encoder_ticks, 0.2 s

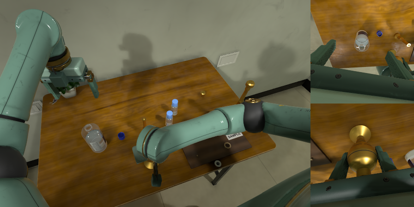R joints 63 -8 -84 88 77 -123 -46, 410 115 77, 29 -1 -96, 5 100 0, 57. L joints 86 34 -56 74 126 -143 67, 600 276 262, 0 0 -100, -36 -93 0, 110. Torso joints 259. Camera 169 181 678, 57 -22 -79, -38 -92 -2
2765,1959,1094,3055,2925,644,1525,57,3023,2440,1415,2891,3480,423,2811,110,259

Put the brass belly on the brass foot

2763,1958,1092,3053,2922,646,1524,72,3023,2440,1415,2892,3481,423,2811,110,258
